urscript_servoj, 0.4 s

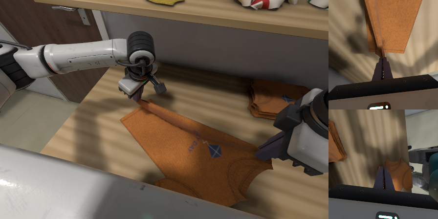R joints 118 52 -106 138 -78 83 16, 308 -186 951, 7 -3 -100, -92 38 -7, 4. L joints 75 38 -81 109 -117 104 -45, 469 215 858, 18 27 -95, -92 38 -7, 3. Torso joints 330. Base. Head 14 54. Camera 140 18 1288, 56 14 -81, 25 -97 0
servoj([2.0680, 0.9001, -1.8554, 2.4163, -1.3556, 1.4427, 0.2783]) # right
rq_move(248) # right
servoj([1.3081, 0.6704, -1.4187, 1.8986, -2.0463, 1.8109, -0.7805]) # left
rq_move(249) # left
set_torso([0.330])
set_base([0.000, 0.000, 0.0000])
set_head([0.2499, 0.9507])

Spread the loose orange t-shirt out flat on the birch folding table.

servoj([2.1058, 0.9284, -1.8224, 2.3572, -1.3266, 1.4941, 0.0850]) # right
rq_move(255) # right
servoj([1.4161, 0.7482, -1.4658, 2.0038, -1.9113, 1.7960, -0.6126]) # left
rq_move(255) # left
set_torso([0.332])
set_head([0.2476, 0.9502])
